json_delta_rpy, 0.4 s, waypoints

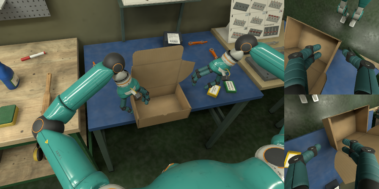R 484 -215 1019, 7 45 -89, 20 86 46, 55, tips 0 -37 146, 12 36 147, -12 35 146. L 448 83 992, -13 -32 -94, -37 89 -25, 55, tips 0 37 146, 12 -35 147, -12 -35 146. Base. Camera 23 182 1608, 60 -17 -78, -23 -97 3

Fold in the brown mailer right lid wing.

{"right": {"position": {"x": 25.8, "y": -45.9, "z": 39.9}, "rotation": {"roll": 24.5, "pitch": 6.6, "yaw": -10.4}, "thumb": {"thumb_x": 0.0, "thumb_y": -0.8, "thumb_z": -0.8}, "index": {"index_x": 0.0, "index_y": -0.1, "index_z": 0.1}, "middle": {"middle_x": 0.0, "middle_y": 0.3, "middle_z": 0.0}}, "left": {"position": {"x": 5.4, "y": -66.3, "z": -12.7}, "rotation": {"roll": 19.0, "pitch": -13.0, "yaw": -21.1}, "thumb": {"thumb_x": 0.0, "thumb_y": 0.3, "thumb_z": 0.0}, "index": {"index_x": 0.0, "index_y": -0.8, "index_z": 0.6}, "middle": {"middle_x": 0.0, "middle_y": -0.6, "middle_z": 0.6}}, "base": {"forward": 0.2, "left": 0.0, "turn_left": 0.0}}
